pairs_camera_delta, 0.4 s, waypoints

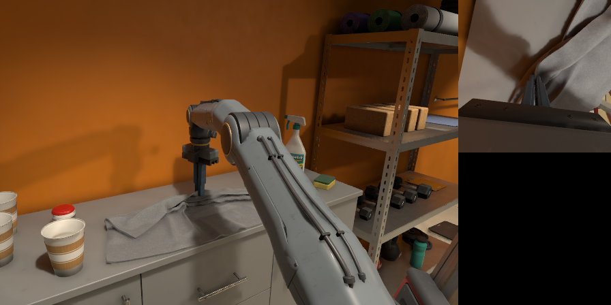R -105 140 1096, -4 96 29, 80 20 -56, 4. Camera 1349, 3 -96 -28

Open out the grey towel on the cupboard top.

position x=+24 y=-72 z=-69 rotation rx=+5.4 ry=+4.1 rz=+6.7 grip=+1
